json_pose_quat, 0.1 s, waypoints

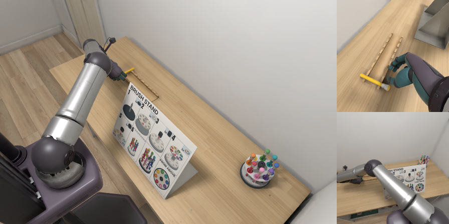R 540 459 910, 41 26 -88, 6 -96 -26, 21, tips 15 29 125, 24 65 125, 6 65 125, -10 41 66, -21 39 60. Base. Camera 114 -480 1836, 39 48 -79, 78 -63 0
{"arm": {"position": [0.540, 0.459, 0.910], "rotation": [0.136, -0.968, -0.002, -0.210], "gripper": 0.021, "thumb": [0.015, 0.029, 0.125], "index": [0.024, 0.065, 0.125], "middle": [0.006, 0.065, 0.125], "ring": [-0.010, 0.041, 0.066], "little": [-0.021, 0.039, 0.060]}, "base": [0.000, 0.000, 0.000]}

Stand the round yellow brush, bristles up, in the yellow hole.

{"arm": {"position": [0.533, 0.503, 0.894], "rotation": [0.165, -0.955, 0.036, -0.244], "thumb": [0.014, 0.030, 0.124], "middle": [0.006, 0.065, 0.126], "ring": [-0.010, 0.041, 0.065], "little": [-0.022, 0.039, 0.059]}}
